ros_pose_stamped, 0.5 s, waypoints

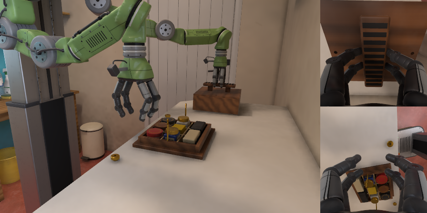R 485 -218 157, 0 0 -100, -98 18 0, 51, tips 19 -33 147, 18 33 147, -18 33 146, -18 -33 146. L 613 504 134, 0 0 -100, 1 100 0, 43, tips 18 31 146, 18 -28 146, -18 -28 146, -18 31 146. Base. Camera 763 -740 333, -36 90 -26, 93 37 0
right_pose: {position: {x: 0.4848, y: -0.2178, z: 0.1569}, orientation: {x: 0.639, y: -0.770, z: -0.001, w: 0.000}}
right_gripper: {position: 0.0506}
right_thumb: {thumb_x: 0.0186, thumb_y: -0.0333, thumb_z: 0.1466}
right_index: {index_x: 0.0184, index_y: 0.0333, index_z: 0.1468}
right_middle: {middle_x: -0.0184, middle_y: 0.0329, middle_z: 0.1464}
right_ring: {ring_x: -0.0184, ring_y: -0.0328, ring_z: 0.1465}
left_pose: {position: {x: 0.6133, y: 0.5044, z: 0.1337}, orientation: {x: -0.003, y: -1.000, z: 0.002, w: 0.001}}
left_gripper: {position: 0.0429}
left_thumb: {thumb_x: 0.0179, thumb_y: 0.0305, thumb_z: 0.1461}
left_index: {index_x: 0.0184, index_y: -0.0284, index_z: 0.1460}
left_middle: {middle_x: -0.0184, middle_y: -0.0280, middle_z: 0.1461}
left_ring: {ring_x: -0.0184, ring_y: 0.0311, ring_z: 0.1460}
base: {forward: 0.0000, left: 0.0000, turn_left: 0.000}

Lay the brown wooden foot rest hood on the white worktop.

right_pose: {position: {x: 0.4845, y: -0.2180, z: 0.1570}, orientation: {x: 0.639, y: -0.770, z: -0.001, w: -0.001}}
right_gripper: {position: 0.0505}
right_index: {index_x: 0.0184, index_y: 0.0339, index_z: 0.1468}
right_middle: {middle_x: -0.0184, middle_y: 0.0326, middle_z: 0.1466}
right_ring: {ring_x: -0.0184, ring_y: -0.0327, ring_z: 0.1462}
left_pose: {position: {x: 0.6135, y: 0.5047, z: 0.1272}, orientation: {x: -0.003, y: -1.000, z: 0.001, w: 0.000}}
left_gripper: {position: 0.0283}
left_thumb: {thumb_x: 0.0180, thumb_y: -0.0033, thumb_z: 0.1318}
left_index: {index_x: 0.0184, index_y: 0.0171, index_z: 0.1224}
left_middle: {middle_x: -0.0194, middle_y: 0.0181, middle_z: 0.1230}
left_ring: {ring_x: -0.0184, ring_y: -0.0148, ring_z: 0.1235}
base: {forward: -0.0001, left: 0.0000, turn_left: 0.000}
